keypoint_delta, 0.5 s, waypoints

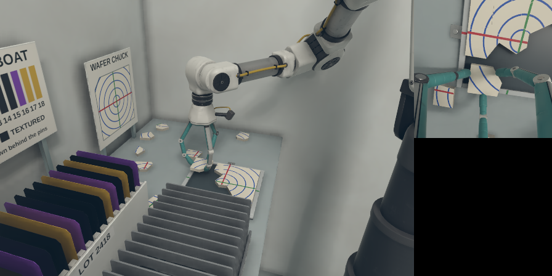R -9 504 789, 0 100 0, -61 0 -79, 53, tips 0 -32 198, 29 17 199, -28 16 199. Base. Camera 1337, 1 47 88, 100 -1 0

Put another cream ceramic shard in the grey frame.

R501510501490500488508500511t500511498i483490495m517492496 B500500500
